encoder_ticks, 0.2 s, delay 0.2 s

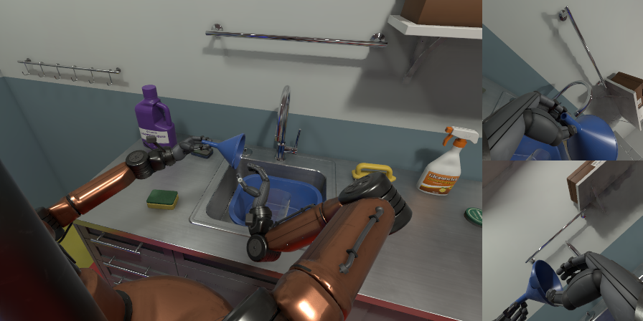R joints 28 73 21 120 -56 -101 41, 488 -35 1111, 46 83 31, 74 -56 38, 28, tips 13 19 104, 18 60 105, 4 60 105, -10 61 102. L joints 69 102 88 102 -36 21 17, 553 105 1142, 1 -98 18, -100 -1 1, 9, tips 13 -26 104, 18 -49 106, 3 -45 106, -11 -42 102. Torso joints 231. Camera -73 -175 1567, 78 21 -58, 27 -96 1
2368,2880,2284,3412,1413,903,2512,28,13,19,104,18,60,105,4,60,105,-10,61,102,2831,3211,3047,3203,1634,2286,2241,9,13,-26,104,18,-49,106,3,-45,106,-11,-42,102,231

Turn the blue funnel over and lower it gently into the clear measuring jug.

2388,2874,2312,3424,1410,924,2500,29,13,18,105,18,60,106,4,60,105,-10,61,102,2827,3196,3050,3210,1638,2277,2254,0,14,-36,101,17,-40,103,3,-44,105,-11,-42,102,230
